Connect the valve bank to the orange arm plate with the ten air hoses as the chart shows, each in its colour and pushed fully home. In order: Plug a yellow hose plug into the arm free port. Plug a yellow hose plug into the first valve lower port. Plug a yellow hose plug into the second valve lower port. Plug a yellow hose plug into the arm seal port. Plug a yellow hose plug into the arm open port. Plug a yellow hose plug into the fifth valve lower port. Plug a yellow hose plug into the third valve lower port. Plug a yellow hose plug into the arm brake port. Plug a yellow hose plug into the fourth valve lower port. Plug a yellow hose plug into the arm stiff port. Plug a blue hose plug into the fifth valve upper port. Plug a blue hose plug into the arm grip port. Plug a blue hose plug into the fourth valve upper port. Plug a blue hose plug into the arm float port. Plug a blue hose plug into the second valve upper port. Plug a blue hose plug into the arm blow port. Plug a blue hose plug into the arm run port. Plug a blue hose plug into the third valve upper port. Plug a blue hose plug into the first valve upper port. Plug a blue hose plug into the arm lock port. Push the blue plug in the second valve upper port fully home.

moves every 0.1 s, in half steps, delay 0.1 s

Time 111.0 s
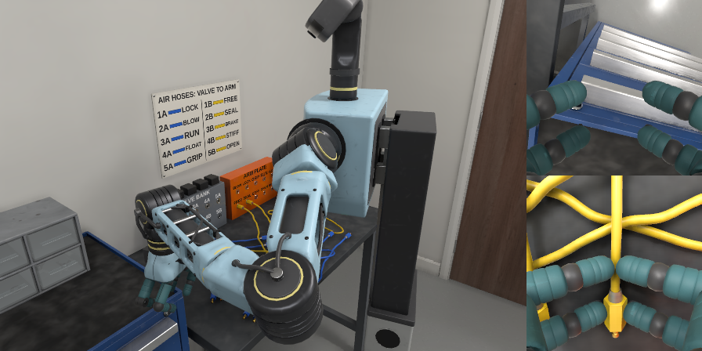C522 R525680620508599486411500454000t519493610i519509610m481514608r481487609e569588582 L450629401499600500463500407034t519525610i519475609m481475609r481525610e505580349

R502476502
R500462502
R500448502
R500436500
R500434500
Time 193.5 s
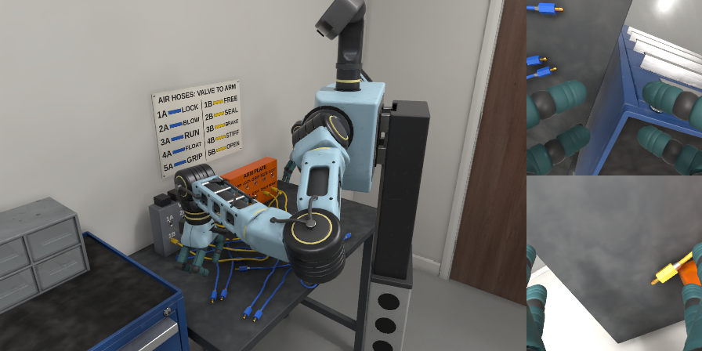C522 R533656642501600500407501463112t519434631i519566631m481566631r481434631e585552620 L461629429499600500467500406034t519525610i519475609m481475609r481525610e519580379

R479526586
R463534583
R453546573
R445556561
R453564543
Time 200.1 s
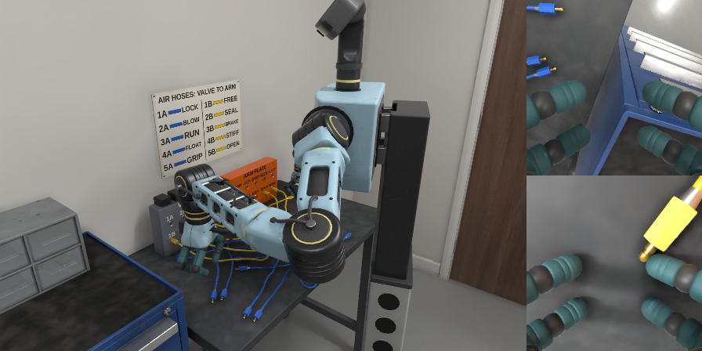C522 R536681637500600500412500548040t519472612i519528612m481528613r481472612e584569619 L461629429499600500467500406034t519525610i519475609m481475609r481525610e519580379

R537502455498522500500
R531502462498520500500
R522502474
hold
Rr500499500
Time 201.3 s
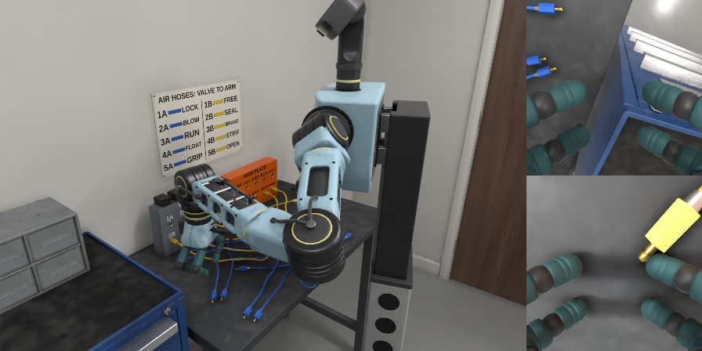C522 R541681631500600499418501558040t519472612i519528612m481528612r481472613e585565619 L461629429499600500467500406034t519525610i519475609m481475609r481525610e519580379

R465502538500488500500
R463502541500488500500r500499500
R463502541500488500500
R465502542500488500500
R465500540502488500500i500501501m500502501
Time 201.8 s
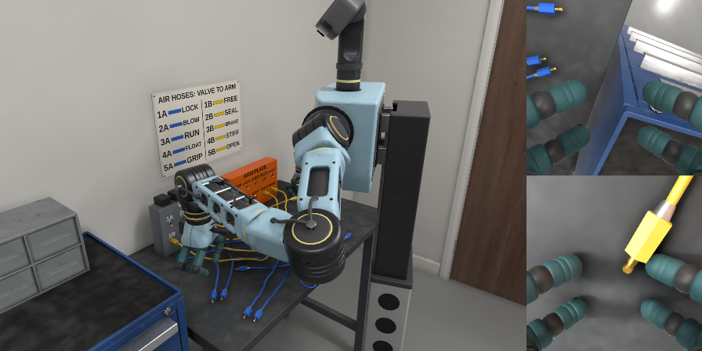C522 R534681638501600499414501551040t519472612i519528612m481527612r481472613e583572619 L461629429499600500467500406034t519525610i519475609m481475609r481525610e519580379

R465500538502488500500
R464500534500490500500r500499500
R466500530500492500500m500502501r500500499
R466500528500494502500r500501500
R468500526502494500500r500501500
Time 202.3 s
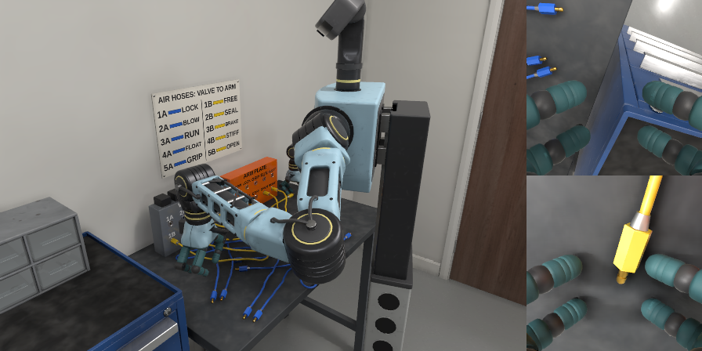C522 R527681645501600498411502545040t519472612i519528612m481528612r481472612e579579617 L461629429499600500467500406034t519525610i519475609m481475609r481525610e519580379

R470502524502494500500r500499500
R474500520r500499500
R482500516500496500500
hold
Ri500502501
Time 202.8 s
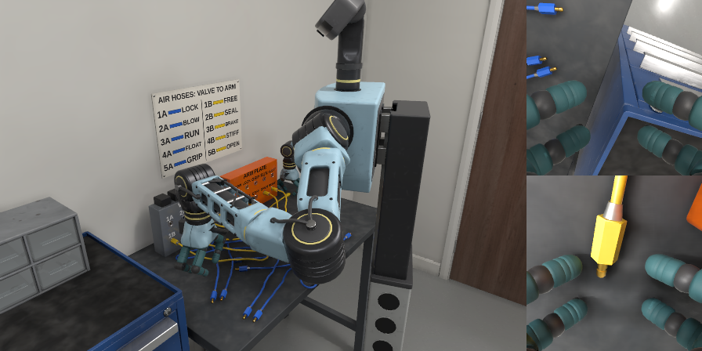C522 R522681649501600499409501542040t519472612i519528612m481528612r481472612e575583616 L461629429499600500467500406034t519525610i519475609m481475609r481525610e519580379

hold
hold
hold
hold
R500502494500512502500t500503498i500498498m500498498r500503498
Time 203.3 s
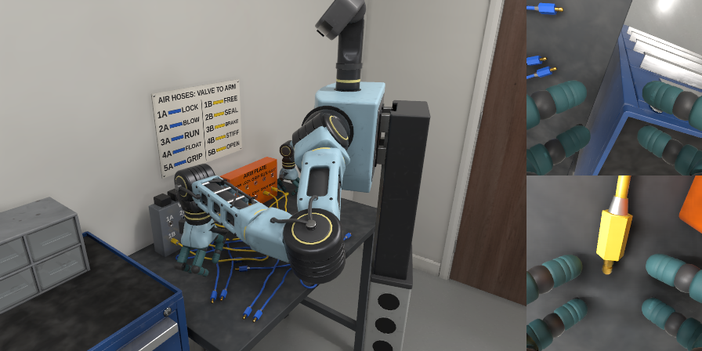C522 R522681650501600499409501542040t519472612i519528613m481528613r481472612e575583616 L461629429499600500467500406034t519525610i519475609m481475609r481525610e519580379

R498504488502522502500t500503497r500503497
R498506480502532502500i500497497m500497497
R500504474500536500500t500502498i500497498m500497498r500503498
R506504468500532500500m500497499
R514502466500524500500t500506497i500492496m500492496r500508496
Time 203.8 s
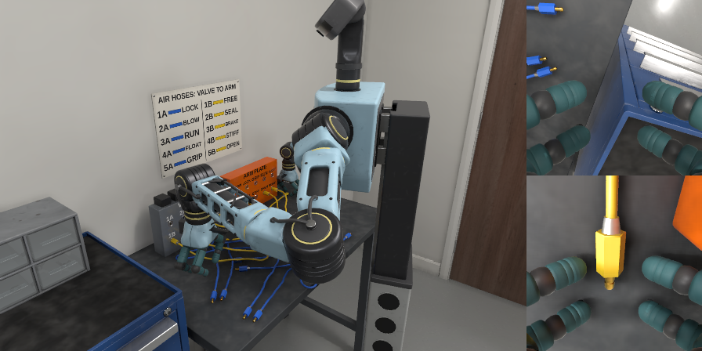C522 R521681646500600500419500558033t519476609i519525609m481525609r481476609e576583616 L461629429499600500467500406034t519525610i519475609m481475609r481525610e519580379

R526502464500516500500t500509495i500487493m500487493r500513493
R536502464t500499500i500501500m500501500r500499500
R542500463498508500500t500496502r500495503
R541500461498510500500t500496502
R539500457498516500500
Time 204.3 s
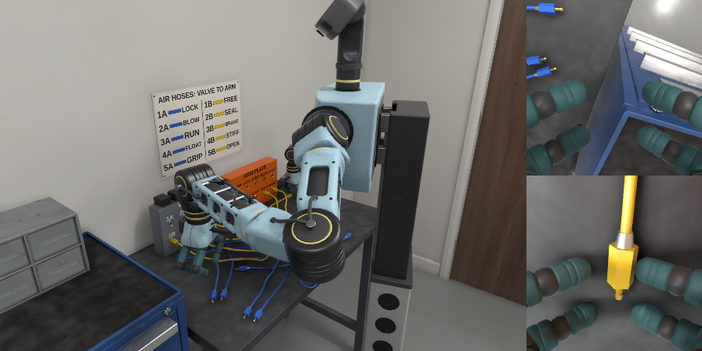C522 R527682639499600500424500565029t519477608i519523608m481522608r481478609e581577618 L461629429499600500467500406034t519525610i519475609m481475609r481525610e519580379

R535500454500522500500t500498501i500501501
R531500452500524500500t500498501
R529502450500526500500r500498500
R525502454498524500500
R523502460498522500500t500499501r500498500
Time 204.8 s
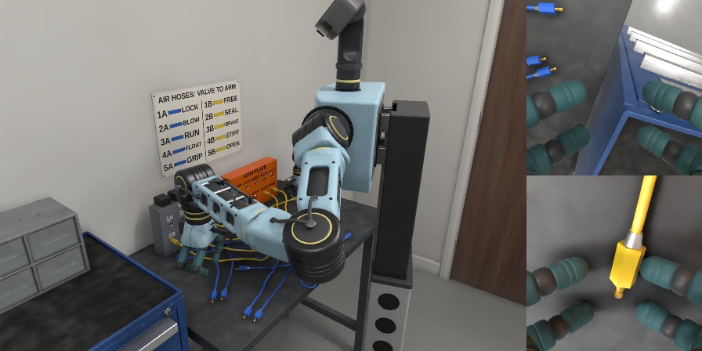C522 R533682630499600500436500576031t519476609i519524609m481524609r481477609e584571619 L461629429499600500467500406034t519525610i519475609m481475609r481525610e519580379

R516502472r500499500
hold
hold
R502502498500502500500
Rt500499501r500501500
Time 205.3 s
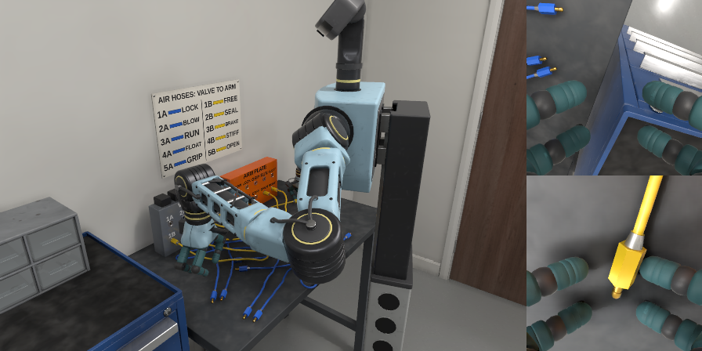C522 R535682627499600499441500580031t519476609i519524609m481524609r481476609e584569619 L461629429499600500467500406034t519525610i519475609m481475609r481525610e519580379

hold
hold
R492502496
R484500494
R474500490
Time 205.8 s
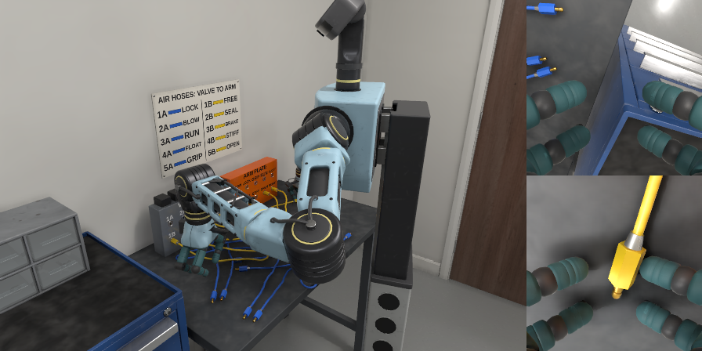C522 R534682626499600499441500581031t519476609i519524609m481524609r481477609e584569619 L461629429499600500467500406034t519525610i519475609m481475609r481525610e519580379

R468500488502502500500
R466500486502506500500t500499501
R468502484500508500500
R470502486500510500500
R474504486500512500500
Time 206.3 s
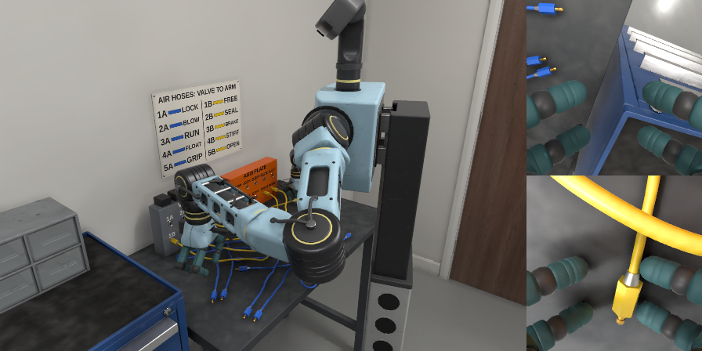C522 R528682624500600499444500583032t519476609i519524609m481524609r481477609e583574618 L461629429499600500467500406034t519525610i519475609m481475609r481525610e519580379

hold
hold
R496502498
hold
hold
hold
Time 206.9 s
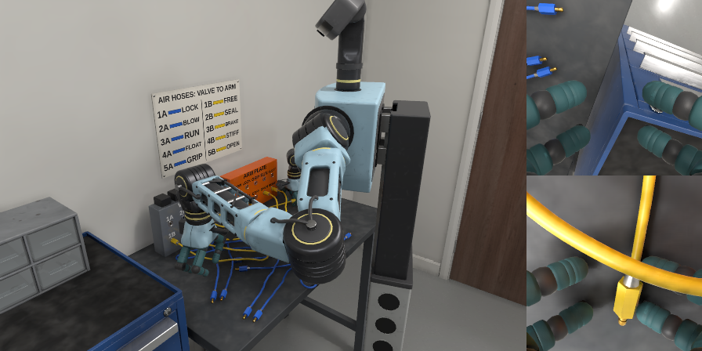C522 R526682623499600499447500585031t519476609i519524609m481524609r481477609e583576618 L461629429499600500467500406034t519525610i519475609m481475609r481525610e519580379

R504504494
R510504490
R516504482
R520504478500498500500
R520504478
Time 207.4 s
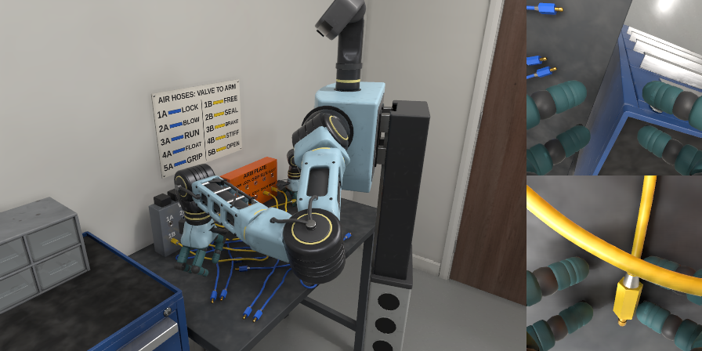C522 R527682621499600499447500585031t519477609i519524609m481524609r481477609e583575618 L461629429499600500467500406034t519525610i519475609m481475609r481525610e519580379

R520504480500496500500
hold
R510504492
hold
Ri500501501m500500501
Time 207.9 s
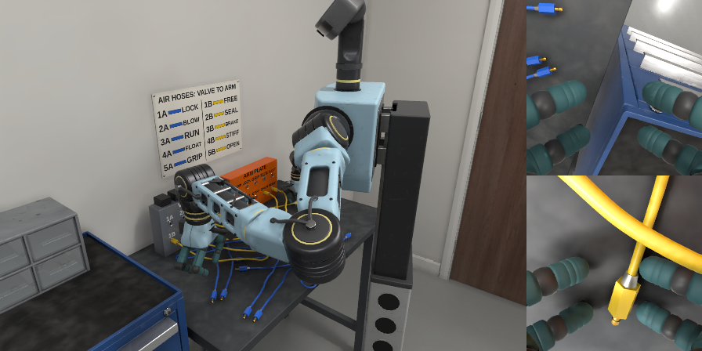C522 R530682618499600499446500584031t519477609i519524609m481524609r481477609e584573618 L461629429499600500467500406034t519525610i519475609m481475609r481525610e519580379

Rt500498502
hold
R504506494502502498500
R504506488502506498500
R506506478500510500500t500497501
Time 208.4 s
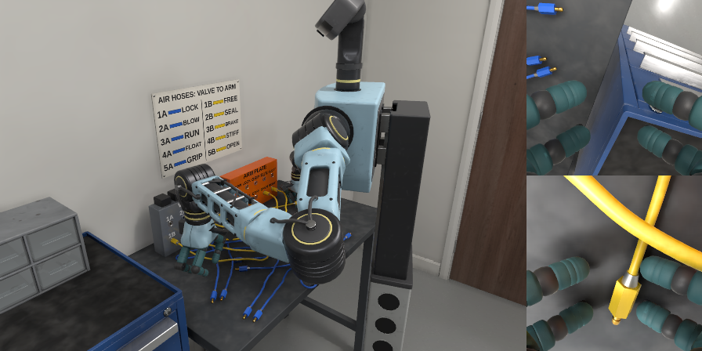C522 R530681617500600500447500585031t519477609i519524609m481524609r481477609e584573618 L461629429499600500467500406034t519525610i519475609m481475609r481525610e519580379

R506506472500514500500
R508506468500516500500
R508506466500518498500i500499500
R504506470500516498500
R498506478500512498500
